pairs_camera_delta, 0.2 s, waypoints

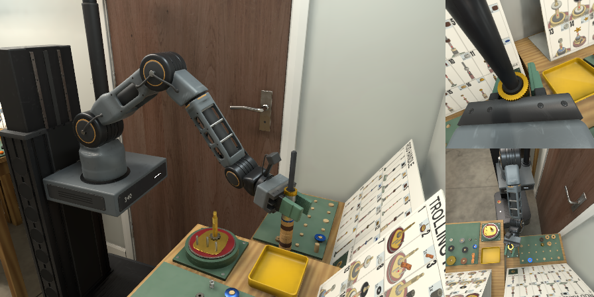R 184 143 735, 70 43 -57, -70 26 -67, 31. Base. Camera 567, 1 -93 -37

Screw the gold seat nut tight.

position x=+6 y=+9 z=-17 rotation rx=+1.6 ry=-0.3 rz=+1.8 grip=-10 | base forward=+0 left=+0 turn_left=+0.0
